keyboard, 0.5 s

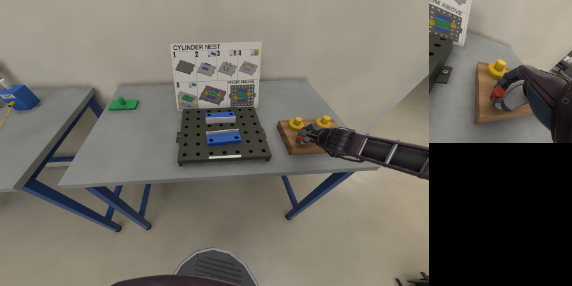R 334 459 409, -18 94 28, 46 -17 87, 18, tips 13 23 104, 20 53 105, 5 54 105, -8 34 51, -18 33 47. Base. Camera 519, 0 76 65, 100 0 0

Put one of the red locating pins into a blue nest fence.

> a10 r63 w4 x15 index 0 -1 0 ring 0 0 -3 little 0 0 -2
